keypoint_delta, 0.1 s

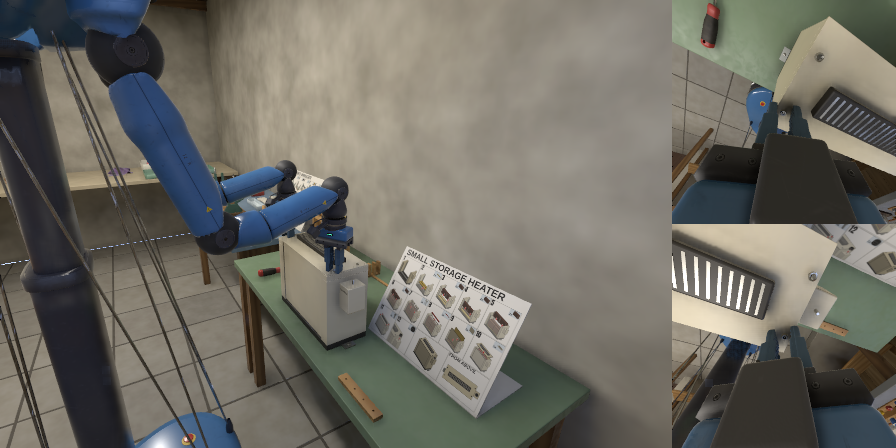R -3 440 912, 0 100 0, 89 0 -46, 20. L -171 440 1191, -1 100 0, 75 1 -66, 20. Base. Camera 708, 0 32 95, 100 0 0

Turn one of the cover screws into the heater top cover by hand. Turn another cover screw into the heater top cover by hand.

R500499499496501482504501519 L500500501509501515492501482 B500500500
